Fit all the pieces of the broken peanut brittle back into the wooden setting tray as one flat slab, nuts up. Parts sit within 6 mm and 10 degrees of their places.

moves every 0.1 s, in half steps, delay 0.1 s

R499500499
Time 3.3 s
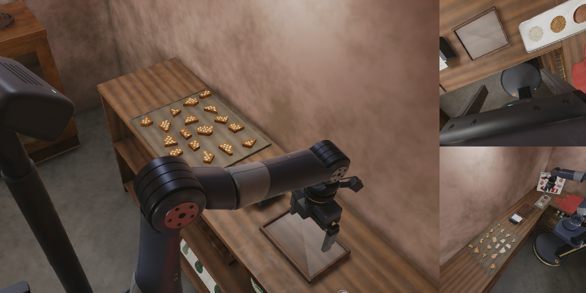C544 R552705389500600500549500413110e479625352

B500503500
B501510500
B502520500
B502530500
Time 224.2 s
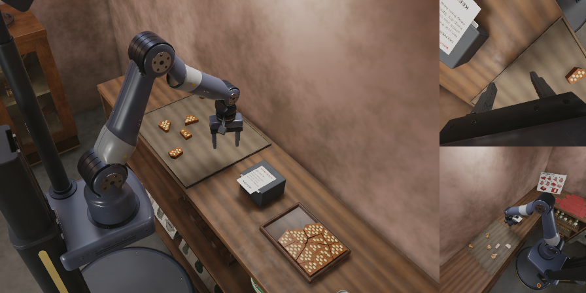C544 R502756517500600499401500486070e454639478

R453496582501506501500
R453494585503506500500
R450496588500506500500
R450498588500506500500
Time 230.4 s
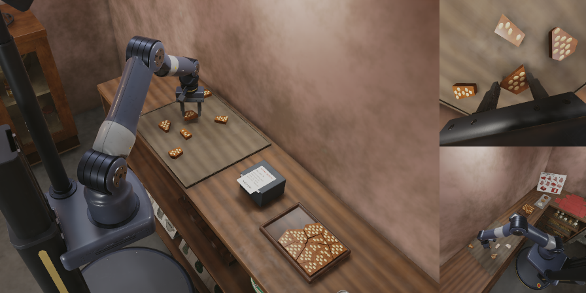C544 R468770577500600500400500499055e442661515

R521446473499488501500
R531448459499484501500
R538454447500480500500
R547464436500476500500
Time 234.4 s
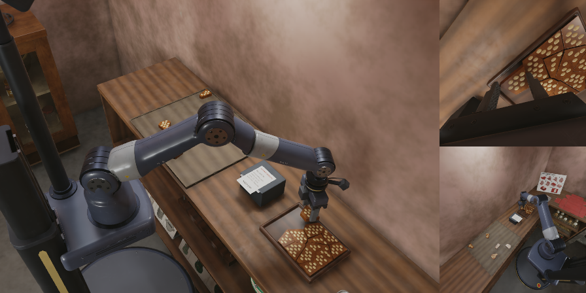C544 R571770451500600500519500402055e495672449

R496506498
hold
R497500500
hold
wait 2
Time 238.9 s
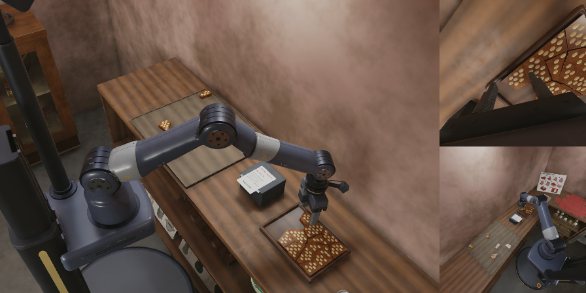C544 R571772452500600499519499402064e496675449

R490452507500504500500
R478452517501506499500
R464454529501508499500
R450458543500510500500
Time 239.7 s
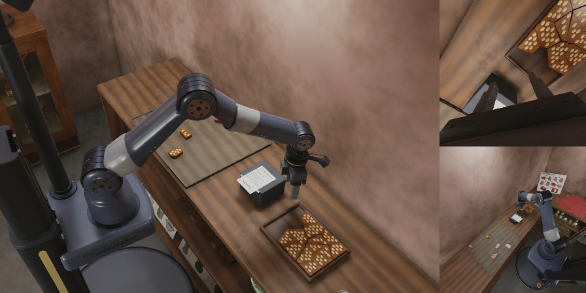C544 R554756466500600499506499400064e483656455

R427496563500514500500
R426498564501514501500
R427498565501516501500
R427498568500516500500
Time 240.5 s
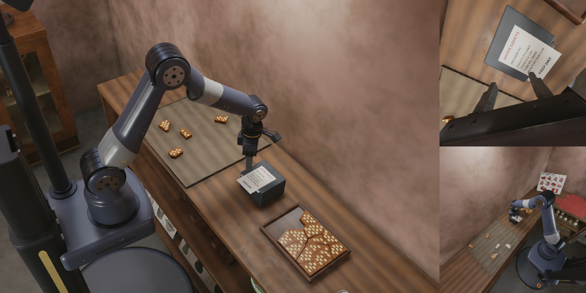C544 R522756496500600499483499402064e465642469

R424502565500518500500
R424502565501518501500
R426500567503516500500
R426498564501516499500
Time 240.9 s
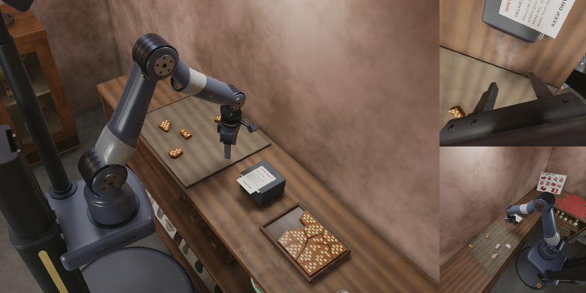C544 R505756511500600499470499405064e457639475

R423498564500518500500
R426500561501518501500
R430502560501516501500
R429500564501516501500
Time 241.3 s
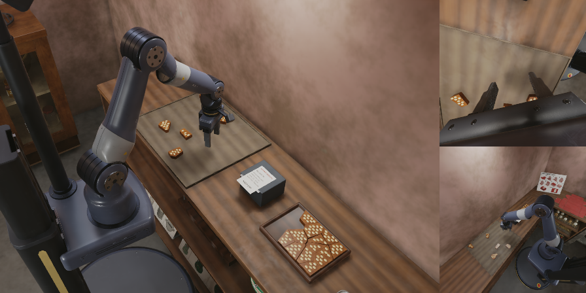C544 R489757525500600499457499410064e449638482

R428496567501516501500
R428498567501516501500
R430500566500516500500
R430500566500514500500
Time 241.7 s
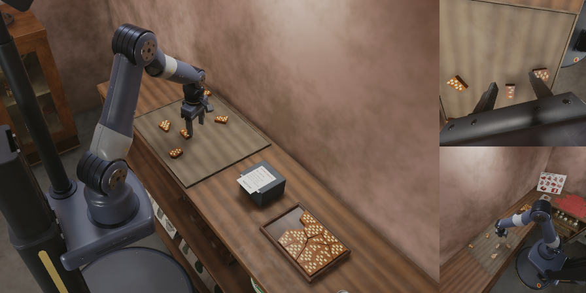C544 R473757540500600499446499416064e442638489

R427498565501514501500
R430500563503514500500
R432504559503514500500
R435512556501512501500
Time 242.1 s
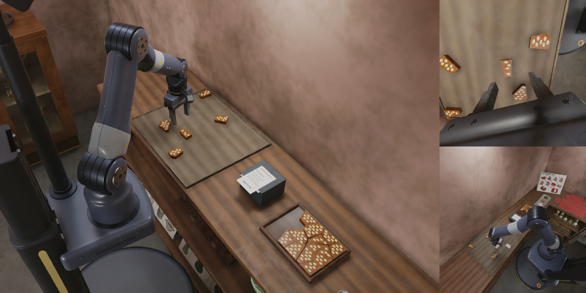C544 R457757555501600499437500422064e435641496

R438520553500510500500
R448526544500508500500
R457530533501508501500
R471534521501506501500
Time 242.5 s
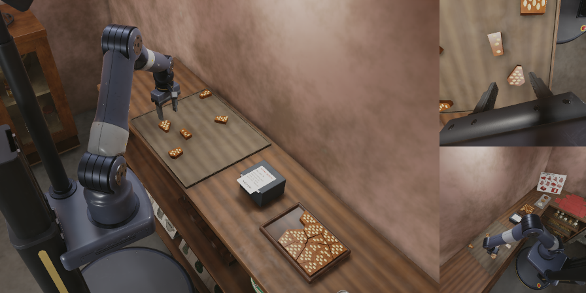C544 R445762566500600499431500427064e430646505

R481536512501504501500
R491532505
R497524500500502500500
R499518499
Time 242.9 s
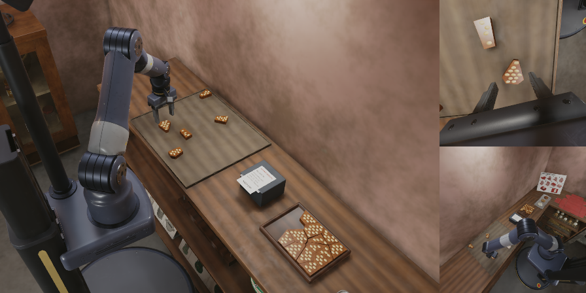C544 R441769569500600499429499429064e428651510

R499514499
R500510497
R500508497
R500504497
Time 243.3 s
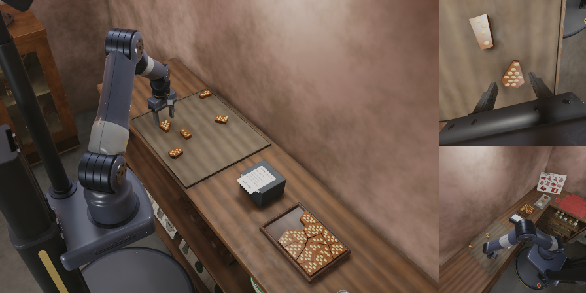C544 R441773569500600499429499430064e429653512

R501502499
hold
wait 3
R500498497
R502498496
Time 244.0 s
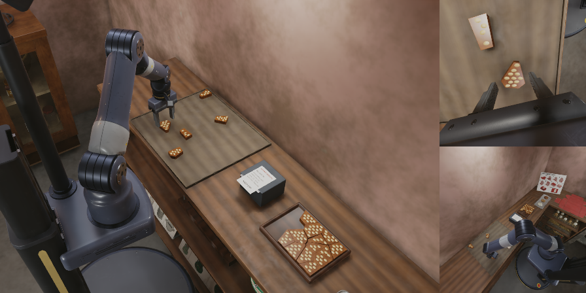C544 R441773569500600499429499430064e429653513

hold
hold
hold
R500502497
R503504497
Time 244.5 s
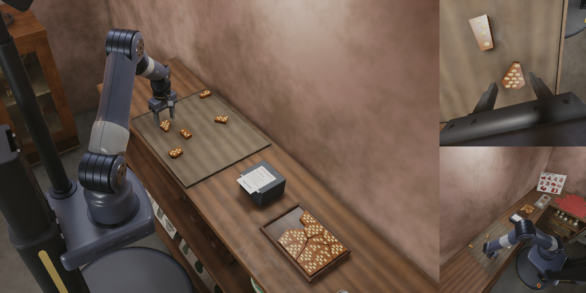C544 R441773569500600499429499430064e429653512

R503508497
R504510499
R501512499
R500512497
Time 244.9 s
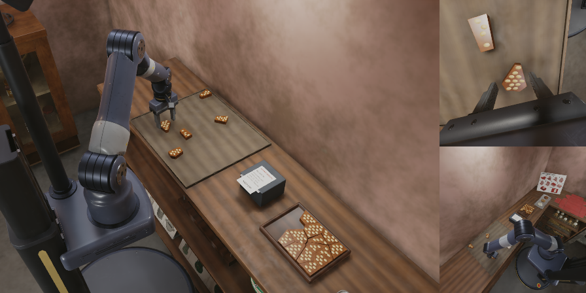C544 R442776569500600499429499430064e429654513

R499510499
R500506500
R500502500
hold
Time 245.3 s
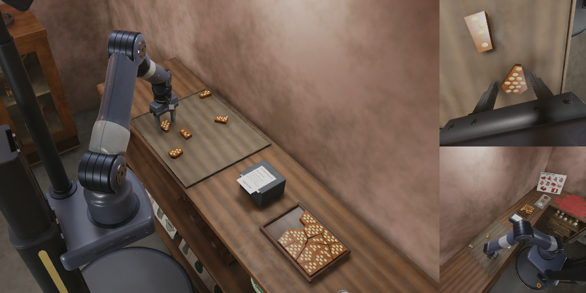C544 R442778569500600499429499430064e430656514

R500500497501500499495
hold
hold
R501498499500500500495
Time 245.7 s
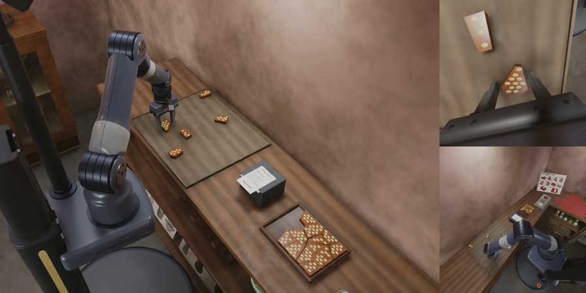C544 R442778569500600500429500430059e430656514

hold
R500498497500500500495
hold
R499498499500500500495
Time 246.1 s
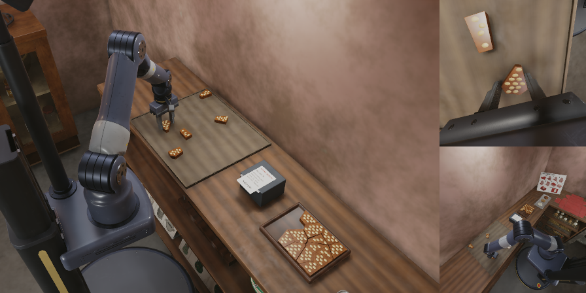C544 R442778569500600499429500430049e430656514

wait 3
R500498497500500500495
hold
hold
R500494500
R500488500
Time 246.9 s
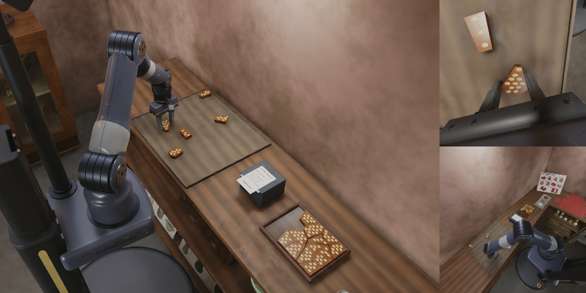C544 R442778569500600499429500430048e430656514

R500480500
R500470500
R503462497501502501500
R505458493
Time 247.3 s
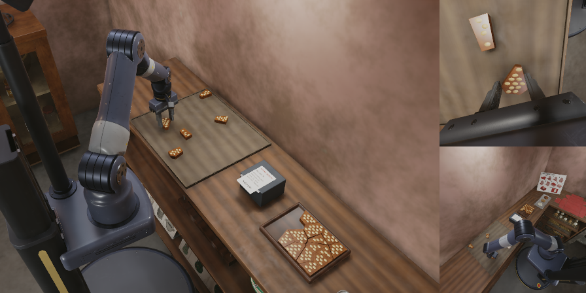C544 R442774569500600499429500430048e429653513

R511452485500506500500
R518448475499510499500
R532446463500514500500
R544450453500516500500
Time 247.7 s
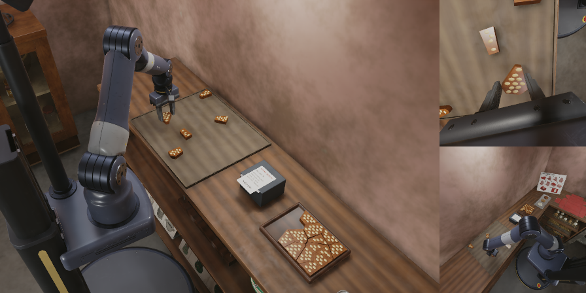C544 R445764566500600500426500433048e429647506

R553460439500518500500
R559470431500518500500
R563480427500520500500
R566488427497520500500
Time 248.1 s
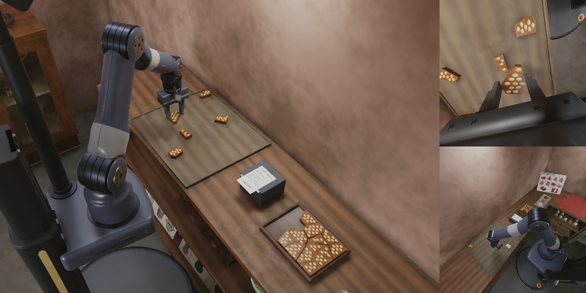C544 R456755554500600500418500443048e433639495

R568494426499522499500
R565496426499522499500
R561498427500522500500
R559500431500524500500
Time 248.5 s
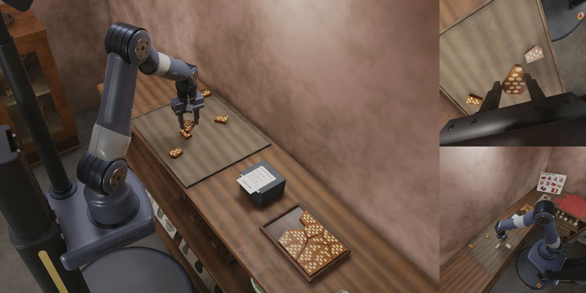C544 R470753538500600500409500458048e439636486

R560500430499524499500
R563498430499524499500
R563498427500524500500
R565498423500524500500
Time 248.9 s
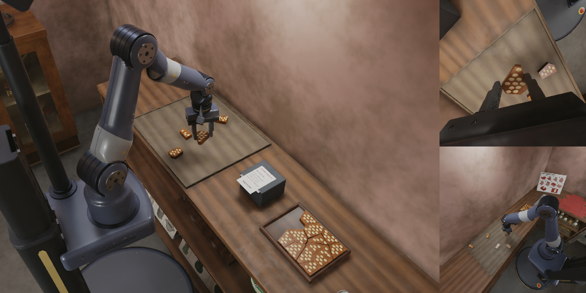C544 R484753523500600500403500475048e444635479

R568496426499524499500
R570496432499524499500
R569498433499524499500
R566500430499526499500
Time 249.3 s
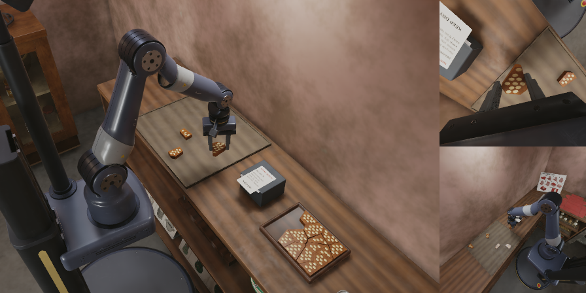C544 R499753507500600500400500494048e450635472

R565498431499526499500
R566498430500524500500
R563500430500524500500
R563500430499524499500
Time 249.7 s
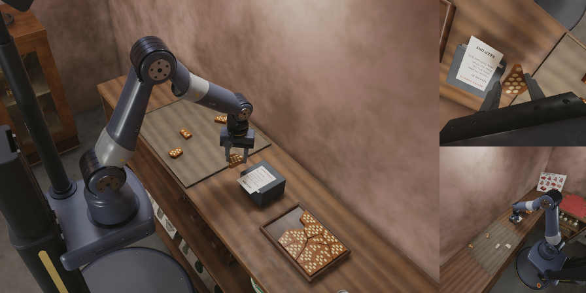C544 R514753492499600500401499513048e458637466

R566502430499522499500
R566500430499522499500
R565500428499524499500
R560502430500522500500
